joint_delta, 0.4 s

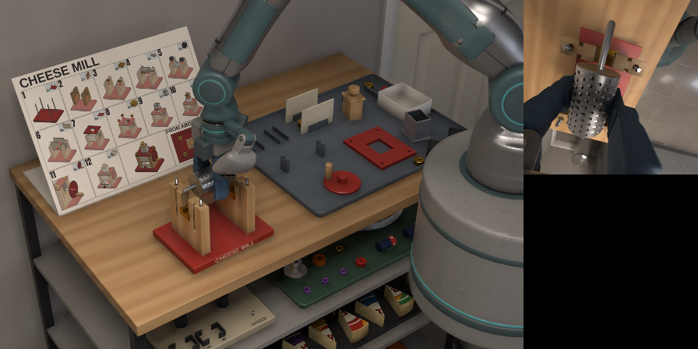R joints -45 46 106 0 28 -49, 410 374 130, 0 0 -100, -100 -7 0, 51. Torso joints 369. Base. Camera -759 1073 1165, 67 -46 -59, -56 -83 1

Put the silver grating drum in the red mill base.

R499506497499497502491 B500500500
